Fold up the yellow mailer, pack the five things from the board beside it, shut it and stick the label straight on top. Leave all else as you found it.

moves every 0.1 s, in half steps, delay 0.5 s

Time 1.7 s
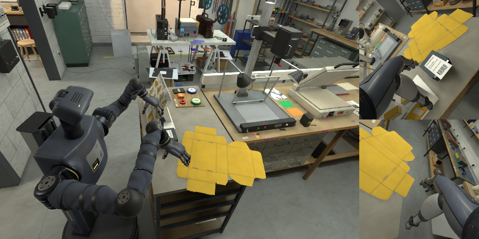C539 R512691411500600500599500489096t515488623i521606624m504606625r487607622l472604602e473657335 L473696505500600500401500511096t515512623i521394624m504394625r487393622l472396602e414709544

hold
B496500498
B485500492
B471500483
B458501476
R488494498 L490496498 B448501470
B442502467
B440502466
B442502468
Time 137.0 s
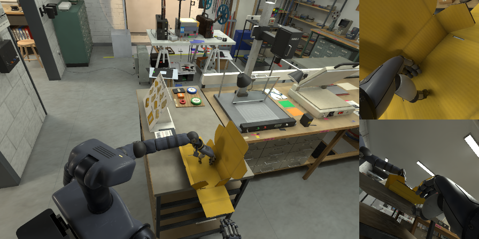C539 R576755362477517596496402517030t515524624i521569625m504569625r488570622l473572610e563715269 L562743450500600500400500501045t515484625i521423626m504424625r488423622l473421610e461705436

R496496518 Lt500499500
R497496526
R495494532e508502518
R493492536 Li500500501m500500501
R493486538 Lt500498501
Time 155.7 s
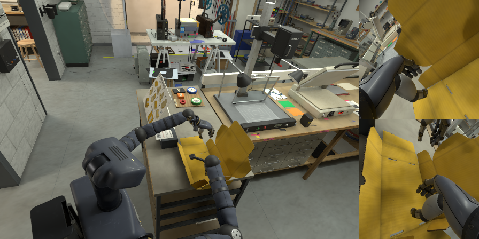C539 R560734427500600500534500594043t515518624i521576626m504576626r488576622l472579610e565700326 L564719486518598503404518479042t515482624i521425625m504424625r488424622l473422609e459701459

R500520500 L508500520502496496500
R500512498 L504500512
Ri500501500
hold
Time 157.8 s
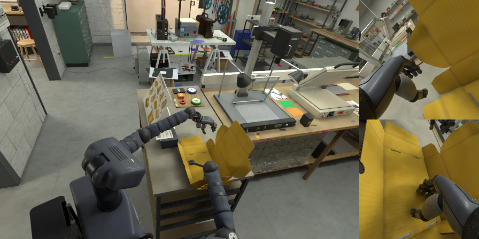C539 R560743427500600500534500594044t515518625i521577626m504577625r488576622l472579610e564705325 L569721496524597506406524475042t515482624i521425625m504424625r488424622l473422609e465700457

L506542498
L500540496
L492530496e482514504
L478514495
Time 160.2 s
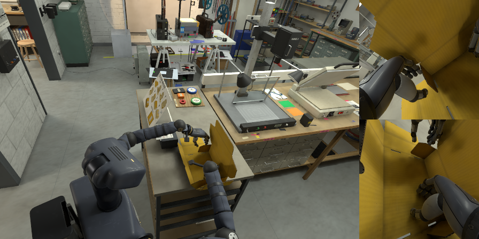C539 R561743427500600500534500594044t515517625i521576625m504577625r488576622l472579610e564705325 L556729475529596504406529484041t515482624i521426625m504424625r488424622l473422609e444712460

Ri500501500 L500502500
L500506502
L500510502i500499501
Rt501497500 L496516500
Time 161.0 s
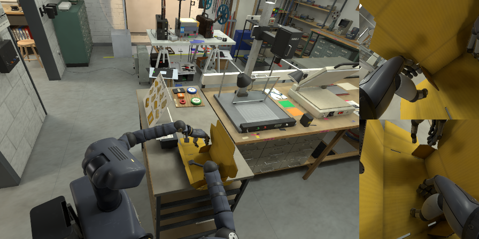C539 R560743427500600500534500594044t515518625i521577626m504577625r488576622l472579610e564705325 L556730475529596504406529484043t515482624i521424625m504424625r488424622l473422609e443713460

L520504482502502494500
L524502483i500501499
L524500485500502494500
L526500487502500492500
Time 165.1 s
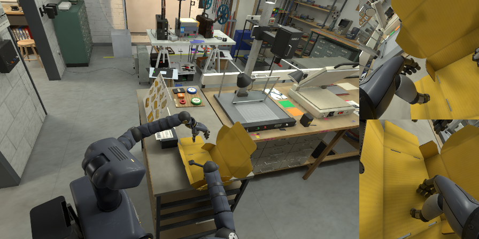C539 R560743427500600500534500594044t515517624i521577625m504576625r488576622l472579610e564705325 L551715474506600502407506465075t515498624i521408626m504408625r488408622l472407608e453702462

hold
Lt500503500i500495499m500499500
Lt501514498i500484495m500490498r500495499l500498499
Lt500525492i500477490m500479493r500483495l499492496
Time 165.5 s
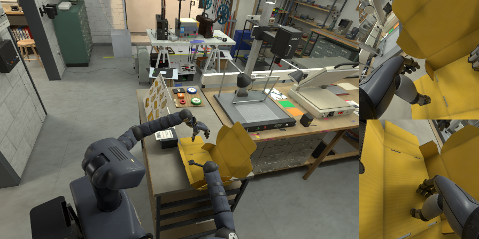C539 R560743427500600500534500594044t515517625i521576625m504576625r488576622l472579610e564705325 L550713472504600501407504464079t515500624i521406626m504406625r488406622l472404607e454700462

Rt501497500 Lt500529485i500472484m501471487r500477491l499483490
Lt499521486i500480487m501479489r500471485l498477483
Lt500511489m500486490l498480482
Lt500505494i500496497m500493495r500489492
Ri500501500 Lm500496497l499494493
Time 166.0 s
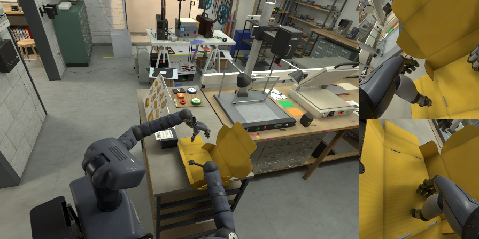C539 R560743427500600500534500594043t515518625i521576625m504576625r488576622l472579610e564705325 L550713472504600501407504464096t515515622i521391621m503395623r488399620l472402606e454700462

L500500500
L496502498502500496500l499497496
L492504494502502494500
L484508490502502490500
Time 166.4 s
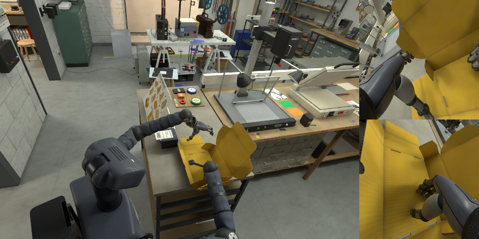C539 R560743428500600500534500594044t515517624i521576625m504576625r488576622l472579610e564705325 L550713472504600501407504464096t515536607i521371608m504371609r487370606l470379588e454700462

L478508487504502486500
Rt501498500 L474510483506504484500
L472514481506504484500
L472514481506504482500
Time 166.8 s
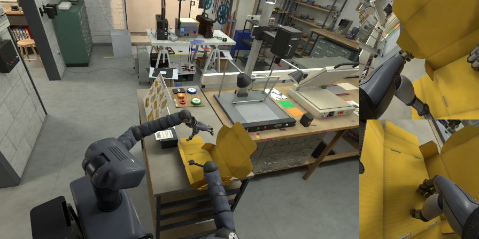C539 R560743427500600500534500594044t515517624i521576625m504576625r488576622l472579610e564705325 L550713472506600502407506465096t515536606i521370607m504370608r487370604l470376585e452701462

L472512481506504482500e434512502
L472512483506504482500
L476512487506502482500
L480512490506500482500
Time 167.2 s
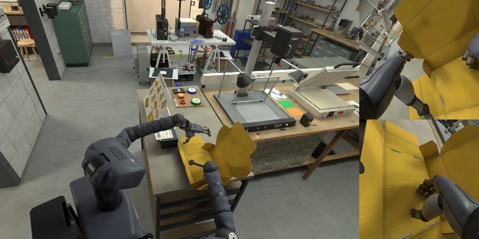C539 R560743427500600500534500594044t515517624i521576625m504576625r488576622l472579610e564705325 L544715468517598505407518467096t515536606i521370607m504370608r487370604l470377585e441706463

L482512490506500482500
L480512490506500482500
L480512490506500482500
L484514492506500482500
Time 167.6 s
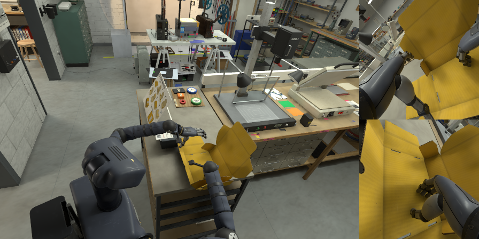C539 R560743427500600500534499594044t515517624i521576625m504576625r488576622l472579610e564705325 L539717464531594510410533471096t515536606i521370607m504370608r487370604l470377586e427709463

L490518494506500482500
L500518498504500484500
L508516502504500486500
L518510506502500494500
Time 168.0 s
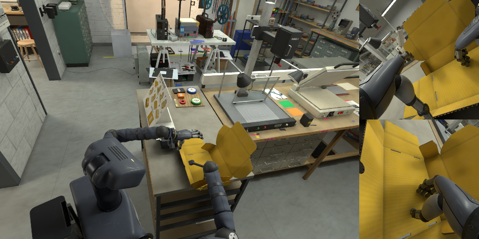C539 R560743427500600500534500594044t515517624i521576625m504576625r488576622l472579610e564705325 L535719463544589514416547472096t515536606i521370607m504370608r487370604l470377586e416711461

L524502507498500504500
L528496509496500512500
L528498509494500518500
L526502507494500520500
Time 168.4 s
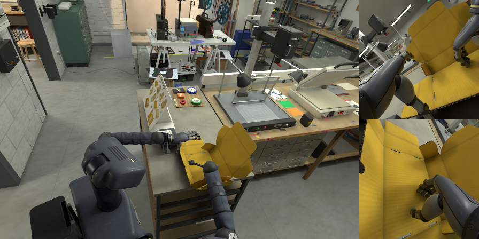C539 R560743427500600500534499594044t515517624i521576625m504576625r488576622l472579610e564705325 L535723462555582517422558474096t515536606i521370607m504370608r487370604l470377586e411715458

L522506505494500520500
Rt501498501 L522508505494500518500
L522508505494500518500t501500500
L522508505494500518500
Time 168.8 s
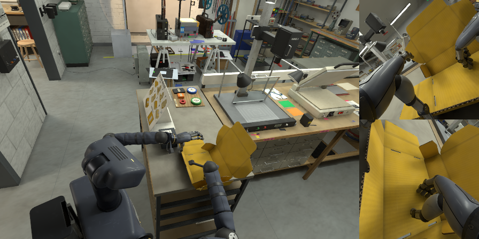C539 R560743427500600500534499594044t515517624i521576625m504576625r488576622l472579610e564705325 L540723464549586515418551473096t515537606i521370607m504370608r487370604l470377586e419715459

L522508505494500518500
L518510506494500518500
L516510504494500516500
L514508504496500512500
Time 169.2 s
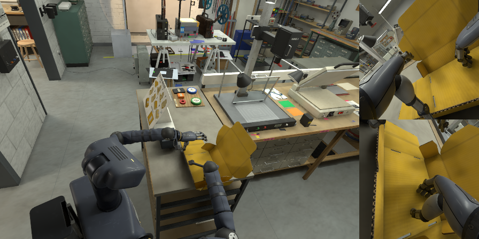C539 R560743427500600500534500594044t515517624i521577625m504576625r488576622l472579610e564705325 L544724465536593511412537471096t515537606i521370607m504370608r487370604l470377586e429713461

L510506504498500508500
Rt500498500 L506502502498500504500
Lt500499501
hold
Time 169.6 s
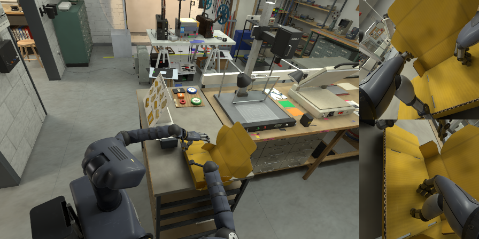C539 R560743427500600500534500594044t515517625i521577625m504576625r488576622l472579610e564705325 L547726465523597507408524470096t515537606i521370607m504370608r487370604l470377586e438711461

hold
L504504504500500502500t500499500
Ri500499500 L508506506498500504500
L508506504498498506500
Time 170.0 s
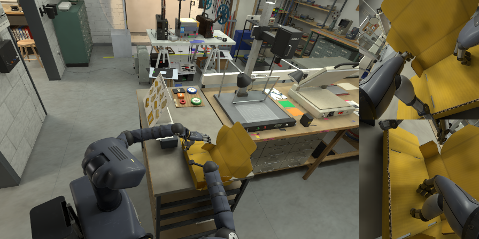C539 R560743427500600500534500594044t515517624i521577625m504576625r488576622l472579610e564705325 L548727465519598505407520470096t515536606i521370607m504370608r487370604l470377586e440711461

L506506504498500506500
L502506502498500506500
L502506500498500506500t499498502
hold
Li500501500r500501502l500500499
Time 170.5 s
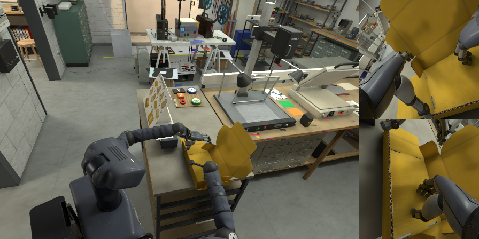C539 R560743427500600500534500594044t515517624i521576625m504576625r488576622l472579610e564705325 L549728466516599504406516469096t515537605i521370607m504370608r487370604l470377585e443710461

Rt501498501 L500502502t500496503i500503502m500502501r500506506l501503504
L498500502t500495504i500503502
L496500500
Rt501497500 L496498500i500501501
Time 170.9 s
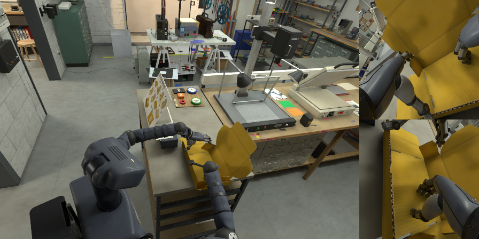C539 R560743427500600500534500594044t515517624i521576625m504576625r488576622l472579610e564705325 L549728466512599503406513469096t515536606i521370607m504370608r487370604l470376585e444710461

L496498500i500501501r500501500l500501501
L496498500t500497502i500501501m500501501r500501501
Ri500501500 L494500500i500502501r500501501
L494500500t499498502m500501501r500501501l500501501
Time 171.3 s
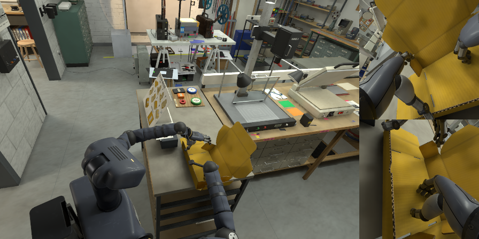C539 R560743427500600500534500594043t515518625i521576625m504576625r488576622l472579610e564705325 L548728466512599503406513469096t515534608i521373609m504371609r488375610l471380589e444710461

L496500500i500501501m500501501
L498500500t499498502i500501501m500501501r500501501l501501501
L498500500t500498501m500502501r500502501
L498500500t500498501i500502501m500502501l501501501
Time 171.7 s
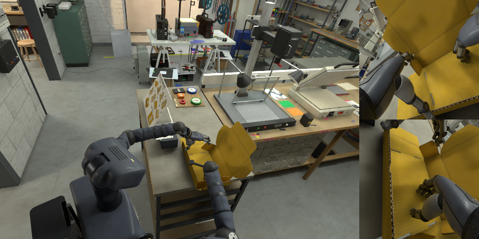C539 R560743427500600500534500594044t515517624i521576625m504576625r488576622l472579610e564705325 L547727466512599503406513469096t516531610i521375610m504372610r488376611l471381590e442709461

L498502500t500498501l500501501
L496502500
L496500500
L498500500
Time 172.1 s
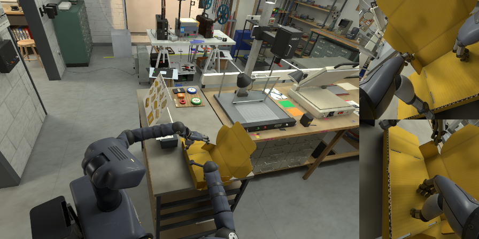C539 R560743427500600500534500594044t515517624i521576625m504576625r488576622l472579610e564705325 L546727466512599503406513469096t515530612i521376611m504374611r488378612l471382591e442709462

L498502500500500502500
L498504500498500504500
L498504500
L498504498
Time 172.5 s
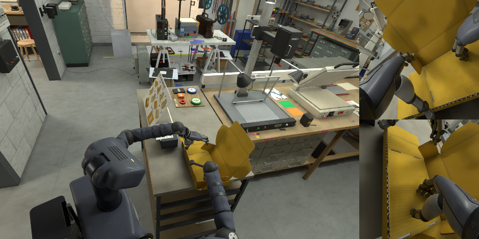C539 R560743427500600500534500594044t515517624i521576625m504576625r488576622l472579610e564705325 L545727465513599503406513469096t515529612i521378612m504375612r488379612l472383592e441709462

L496504498500500504500
L498504500
Lt500499501
L502504500498500502500
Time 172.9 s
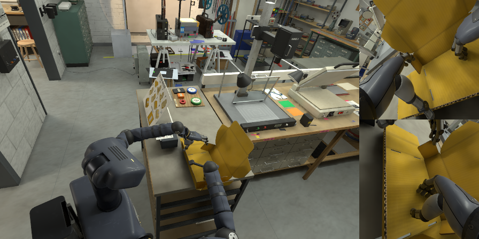C539 R560743427500600500534500594044t515517624i521576625m504576625r488576622l472579610e564705325 L544727465511599503406511469096t515529612i521378612m504375611r488379612l472383592e441709462

Ri501501500
L502504502
hold
L502504502500500500500t500502498i500498499m500499500r500498499l500498498
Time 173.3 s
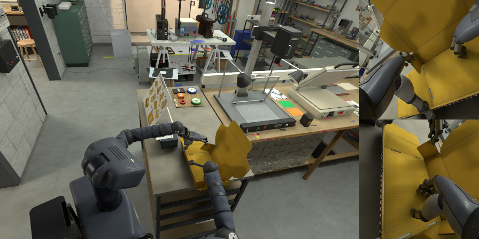C539 R560743427500600500534500594044t515517624i521576625m504576625r488576622l472579610e564705325 L544727465510599503405510469096t515528613i521378612m504374611r488379612l472383592e440709462

Ri499499500 L504504502500500498500t500506496i500495497m500497499r500494495l499495494
L506502502500500496500t500507494i500493495m500496497r500491493l498494493
L506500502502500494500t500506495m500496497r500493494l498494493
L506500502502500494500m500498498l499497497
L508498502502500494500l500499498
L508498502502500494500
L510500502502500494500
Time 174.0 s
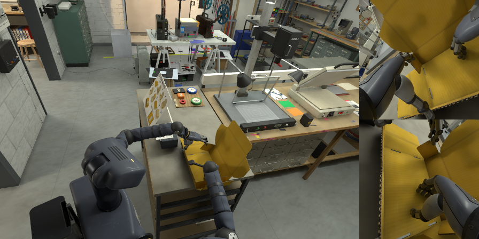C539 R560743427500600500534500594044t515517624i521577625m504576625r488576622l472579610e564705325 L544728465511599503406511469096t515532610i521374610m504372611r488375609l471379589e440709462

L512502504
L516504504500500502500t500499501l499498497
L514506504498500504500
L512508502498500506500
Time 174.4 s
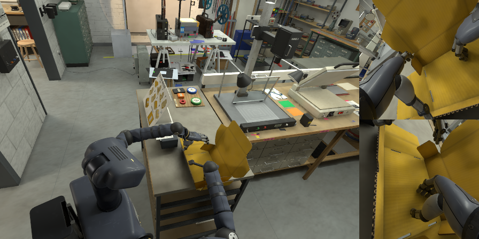C539 R560743427500600500534500594044t515517624i521576625m504576625r488576622l472579610e564705325 L545727465516599504406516469096t515537606i521370607m504370608r488369605l470376585e439710461

L506510502498500506500
L504510502498500504500
L502510502500500504500
L500510502500500504500
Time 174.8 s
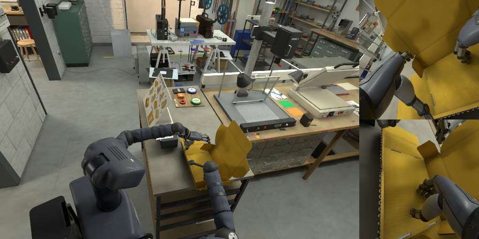C539 R560743427500600500534500594044t515517624i521576625m504576625r488576622l472579610e564705325 L548727466515599504406516469096t515537606i521370607m504370608r488369605l470377586e442710461

Lt500499502
Rt500498501
L502506500
Lt500499501
